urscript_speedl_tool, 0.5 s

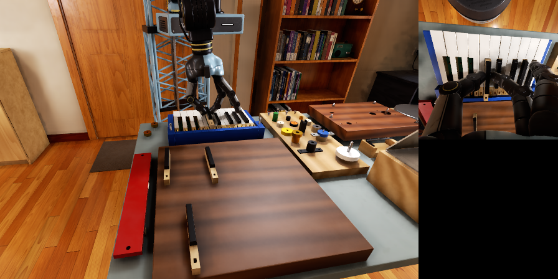R -1 284 685, 10 99 3, 98 -10 18, 5, tips 0 -16 175, 30 95 176, 0 12 177, -30 95 177. Camera 337, 1 51 86, 100 -1 0

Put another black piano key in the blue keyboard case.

speedl(in_tool([-0.003, -0.001, 0.019, 0.00, 0.00, 0.00]), a=5)
rq_move(255)
set_thumb([0.000, 0.000, 0.000])
set_index([0.000, 0.000, 0.000])
set_middle([0.000, 0.000, 0.000])
set_ring([0.000, 0.000, 0.000])
